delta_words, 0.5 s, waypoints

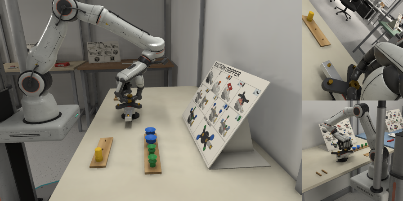R -111 318 932, -10 99 -6, -86 -11 -51, 6, tips 22 45 154, 25 83 157, 9 62 91, -14 59 81, -31 59 73. Base. Camera 1253, -1 31 95, 100 2 0

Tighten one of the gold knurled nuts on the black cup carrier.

R left 2 away 4 cw 9 close 6t505520491i503481489m500500499r500502499l500500499 B500500500
